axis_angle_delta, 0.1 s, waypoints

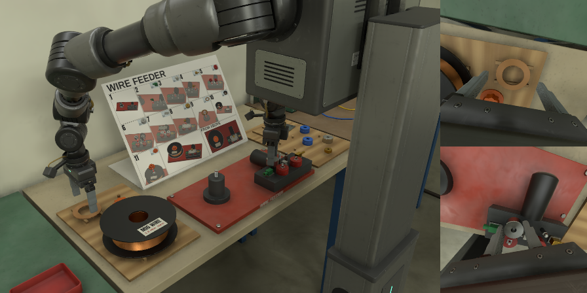R 317 -155 90, 0 0 -100, 48 -88 0, 39. L 573 373 58, 0 0 -100, 100 -3 0, 102. Base. Camera -414 755 731, 65 -61 -46, -69 -73 -1

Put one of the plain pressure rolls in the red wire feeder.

right position: 0.0 0.0 -1.2; rotation: 0.00 -0.09 -1.00 0.6; gripper: 2.9
left position: 0.0 0.0 0.1
